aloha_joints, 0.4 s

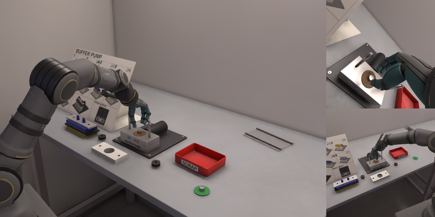R joints 19 31 46 92 -49 36 42, 577 149 942, 0 1 -100, 99 12 0, 28, tips 13 19 105, 18 59 105, 4 59 105. Torso joints 488. Base. Camera -79 -747 1459, 60 70 -38, 76 -65 0
[0.323, 0.538, 0.794, 1.604, -0.857, 0.622, 0.738, 0.34, 0.013, 0.019, 0.105, 0.018, 0.059, 0.105, 0.004, 0.059, 0.105, 0.488, 0.000, 0.000, 0.000]

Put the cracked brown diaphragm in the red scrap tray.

[0.277, 0.564, 0.729, 1.643, -0.919, 0.553, 0.813, 0.34, 0.013, 0.019, 0.104, 0.018, 0.059, 0.105, 0.004, 0.060, 0.105, 0.488, 0.000, 0.000, 0.000]
